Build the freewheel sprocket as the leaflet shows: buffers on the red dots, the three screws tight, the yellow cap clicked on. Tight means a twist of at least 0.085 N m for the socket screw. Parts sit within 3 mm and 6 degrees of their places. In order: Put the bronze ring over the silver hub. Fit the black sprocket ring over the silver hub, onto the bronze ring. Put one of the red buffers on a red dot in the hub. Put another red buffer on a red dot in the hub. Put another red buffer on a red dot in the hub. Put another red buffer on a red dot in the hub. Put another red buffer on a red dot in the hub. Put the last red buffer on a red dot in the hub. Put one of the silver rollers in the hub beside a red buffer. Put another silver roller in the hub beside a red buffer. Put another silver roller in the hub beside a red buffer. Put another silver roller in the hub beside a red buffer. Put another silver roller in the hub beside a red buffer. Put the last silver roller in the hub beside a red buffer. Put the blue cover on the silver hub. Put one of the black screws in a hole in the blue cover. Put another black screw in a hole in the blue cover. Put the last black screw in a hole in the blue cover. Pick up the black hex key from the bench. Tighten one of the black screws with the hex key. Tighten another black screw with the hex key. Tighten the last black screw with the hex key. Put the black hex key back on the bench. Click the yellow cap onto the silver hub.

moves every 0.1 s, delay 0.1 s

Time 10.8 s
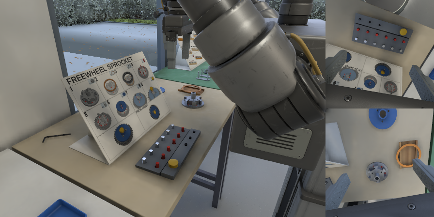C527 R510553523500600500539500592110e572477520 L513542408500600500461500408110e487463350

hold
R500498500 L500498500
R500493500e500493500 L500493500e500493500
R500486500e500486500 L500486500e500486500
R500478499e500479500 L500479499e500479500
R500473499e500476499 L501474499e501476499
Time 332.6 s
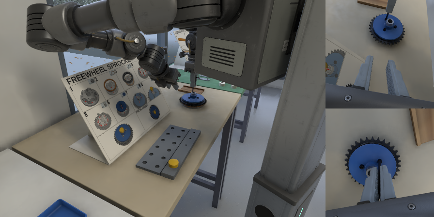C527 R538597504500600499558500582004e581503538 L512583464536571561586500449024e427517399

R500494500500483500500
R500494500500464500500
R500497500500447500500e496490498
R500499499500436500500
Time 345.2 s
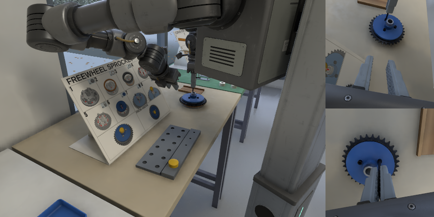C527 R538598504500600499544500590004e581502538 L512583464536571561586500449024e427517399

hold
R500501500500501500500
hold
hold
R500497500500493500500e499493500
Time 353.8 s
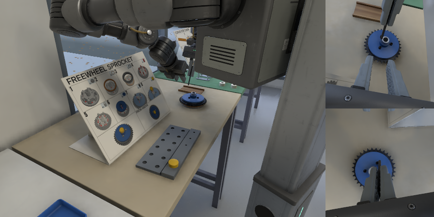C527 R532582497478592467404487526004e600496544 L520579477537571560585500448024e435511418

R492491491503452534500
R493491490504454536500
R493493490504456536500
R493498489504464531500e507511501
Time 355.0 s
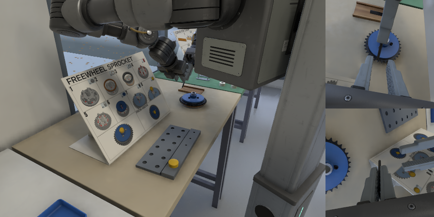C527 R526582488463571440461430440004e608506545 L520579477537571560585500448024e435511418

L503506505
L506512510
L508515513
L508514512500499500500
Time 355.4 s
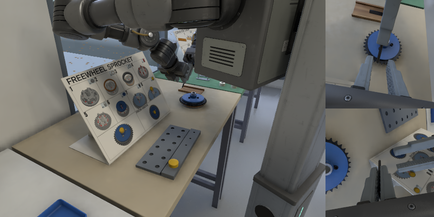C527 R526582488463571441461430440004e608506545 L522582480537571560585500448024e436513419

L507512511
L506511509
L503507506
hold
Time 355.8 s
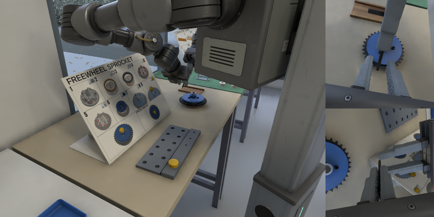C527 R526582488463571441461430440004e608506545 L524586484536571561586500449024e439518422

hold
L500499500500500500476
hold
hold
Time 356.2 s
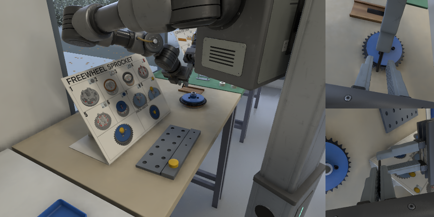C527 R526582488463571441461430440004e608506545 L524587484536571561586500449024e440519422

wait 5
R499500500500500500519
hold
hold
hold
hold
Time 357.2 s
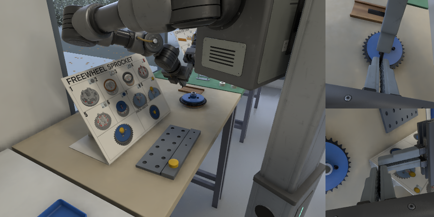C527 R526582488463571440461430440004e608506545 L524587484536571561586500449004e440518423

hold
hold
hold
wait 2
R504492505 L496489494498498499500
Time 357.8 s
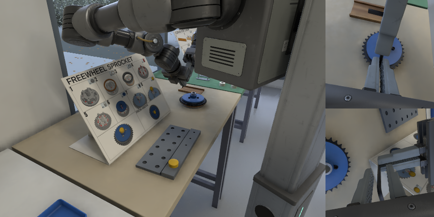C527 R526582488463571441461430440023e607506545 L524587484536571560586500449004e440518423

R508483511 L491476488496495497500
R512474518 L486461480493492496500e490448499
R514472520500500500500 L483453474491490495500e490434497
R512474517 L481446472491489495500e493424492
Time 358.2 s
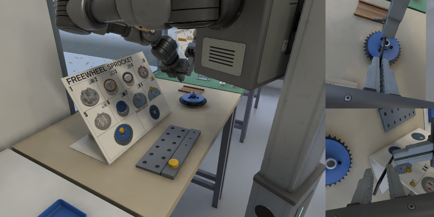C527 R529575492463571440461430440024e612502545 L521577479535573559589493455004e437510422

R508480512 L480445472490489494500e494423482
R504489506 L479446473490488494500
L476447474489487494500
L472448476489486494500
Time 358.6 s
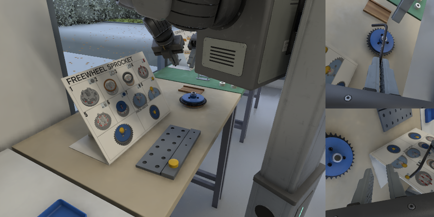C527 R532569497463571440461430440023e617497545 L513556469532577555594482471004e435481416

L469449478488485494500
L466451481488484493500e497453441
L463454484488483494500
L462460488488483494500
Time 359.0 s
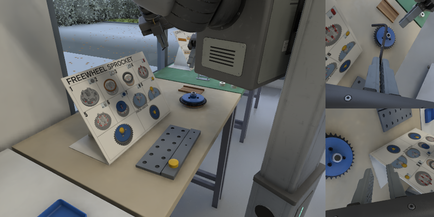C527 R532569497463571440462430440023e617497545 L501537460529582549595471493004e433460397

L460464490487482494500
L459471493488482494500
L458477496489482495500
L457484498489481495500e501494480
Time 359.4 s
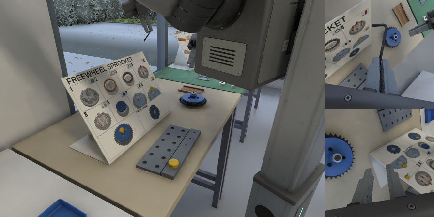C527 R532569497463571440461430440023e617497545 L488526457525587543592465517004e433452379

L456488499489481496500
L456494500489481496500
L456499500489481496500
L456506500490481497500
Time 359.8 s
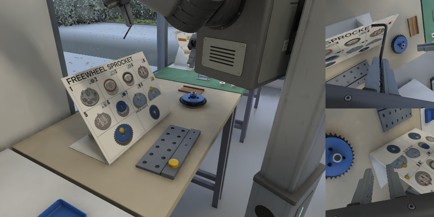C527 R532569497463571440461430440023e617496545 L470521456521591535581464547004e433450373

L456511500490481498500
L456517499491481499500e498504507
L457522499491480499500e498506509
L458527497491480499500e496510510
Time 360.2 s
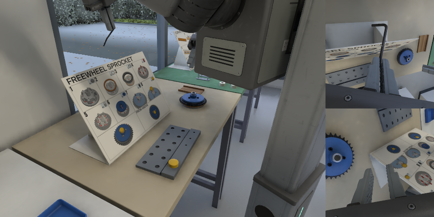C527 R532569497463571440461430440023e617496545 L455524456517594528567468567004e432452374

L458533496491480499500e494514511
L459538493492480499500
L460545491492480500500
L462550488492480501500
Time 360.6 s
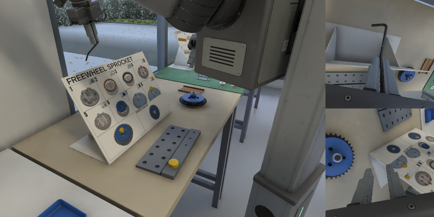C527 R532569497463571440461430440023e617497545 L437538454512597520543477587004e430457378

L465552486493481501500e488533507
L468554484493482501500e487536504
L471554482494483501500e489535503
L474555480494483502500e490535500
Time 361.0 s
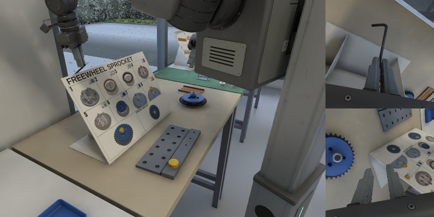C527 R532569497463571440461430440023e617497545 L424558448508599513520486597004e426469381

L477556478495484502500e490541496
L480556477496485502500e492537496
L481556475496486502500e494534496
L482556474496487502500
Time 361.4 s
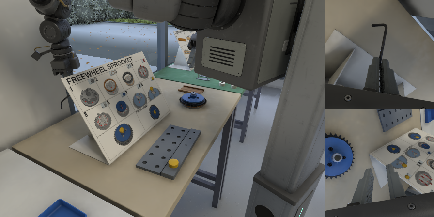C527 R532569497463571440461430440023e617497545 L415580440504600507499493600004e422483380

L483556474496487502500
L485550477496487502500
L488543481497488502500
L491531488498492501500
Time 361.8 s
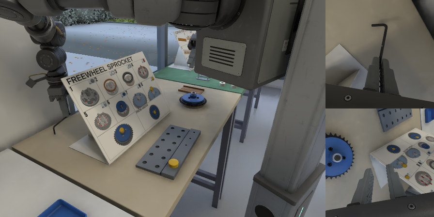C527 R532569497463571440461430440023e617497545 L409600431501600502482499598004e421495379

L495523492499496501500
L497518497
L499518497e500516501
L499518499
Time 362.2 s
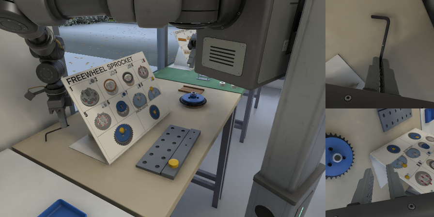C527 R532569497463571440461430440023e617497545 L407609428500600500477500597004e421502380

L499519499
L500518500
L500516500
L501510500
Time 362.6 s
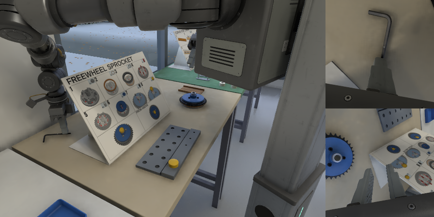C527 R532569497463571440461430440023e617497545 L407616427500600500477500597000e421507381

hold
L500500500
hold
hold
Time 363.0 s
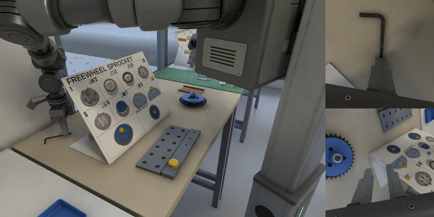C527 R532569497463571440461430440023e617497545 L407617427500600500477500597000e422509382

hold
hold
L500496500
L500490500500500500540
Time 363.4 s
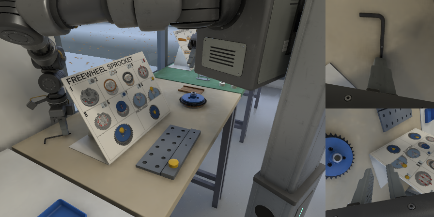C527 R532569497463571440461430440023e617497545 L407617427500600500477500597000e422509382

L500480501500500500540
L502472502500500500540
L505462507500500500540
L510454513500500500540
